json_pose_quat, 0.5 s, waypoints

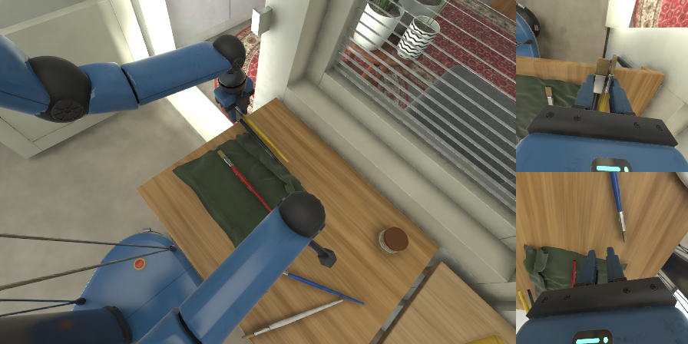R 448 -178 65, 0 1 -100, -92 -39 0, 20. L 610 174 59, 14 -1 -99, 99 0 14, 30. Base. Camera 293 -200 679, 35 27 -90, 76 -65 9
{"right": {"position": [0.448, -0.178, 0.065], "rotation": [0.002, -0.835, 0.550, 0.003], "gripper": 0.020}, "left": {"position": [0.610, 0.174, 0.059], "rotation": [0.052, 0.706, 0.704, 0.047], "gripper": 0.030}, "base": [0.000, 0.000, 0.000]}

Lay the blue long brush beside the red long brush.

{"right": {"position": [0.424, -0.232, 0.052], "rotation": [0.001, -0.862, 0.507, -0.001]}, "left": {"position": [0.610, 0.174, 0.060], "gripper": 0.021}}
